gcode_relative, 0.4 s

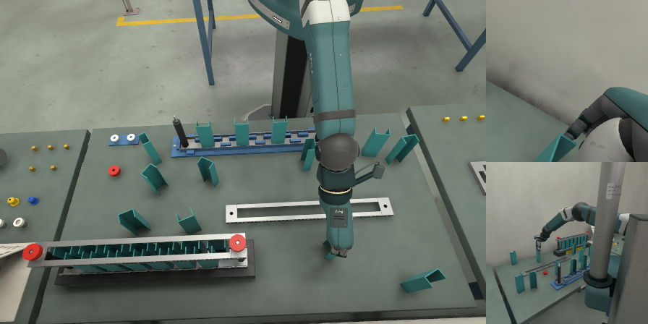R 422 688 113, -12 11 -99, 66 75 0, 23, tips 15 18 124, 15 69 126, 6 44 71. Base. Camera 676 716 773, -26 -43 -86, -82 57 -4

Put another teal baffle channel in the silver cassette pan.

G91 G1 X0.4 Y-0.7 Z-0.8 A6.3 B6.7 C-10.8 S8.5
M100 (middle) 0.0 0.0 -1.5
